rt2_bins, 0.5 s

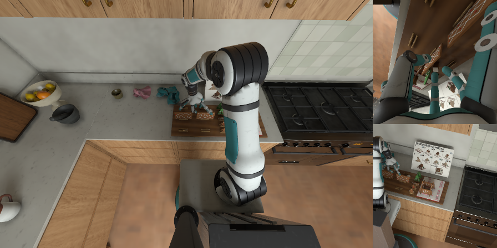R 550 121 162, -4 -23 -97, 94 -34 4, 36, tips 0 -26 147, 112 -37 129, 15 21 146, -15 21 147, -112 -36 129. Camera 10 189 850, 51 1 -86, 1 -100 0

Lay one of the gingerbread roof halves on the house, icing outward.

0 137 195 106 121 138 186 197 128 128 128 128 128 128 128 128 128 128 128 128 128 128 128
